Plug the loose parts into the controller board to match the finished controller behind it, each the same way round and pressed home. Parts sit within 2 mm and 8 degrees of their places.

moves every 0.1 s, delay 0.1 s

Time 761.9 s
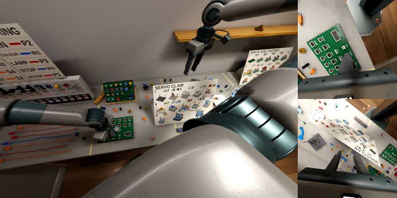C554 R560594362500600500416500445050e629503318 L443666292500600500481500402000e372557273 E467554

L500505498
L499499498
L500497498
hold
hold
hold
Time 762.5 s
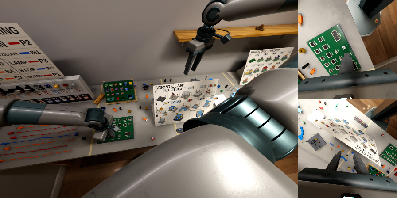C554 R560594362500600500416500445050e629503316 L444665291500600500481500402000e372556272 E467554

hold
L497491499500495500500
L493482500500488500510
L478474501500475500508e482482481
L462472501500463500506e471481467
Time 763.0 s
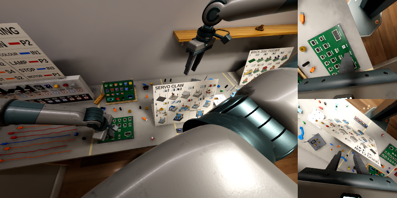C554 R560594362500600500416500445050e629503316 L442661291500600500490500401010e369553270 E467554

L442479501500452500500e462485451
L428486503500446500511e458492441
L419494503500443500500e461497436
L416497504500442501505e465499437
L417501503500441501500e473500444
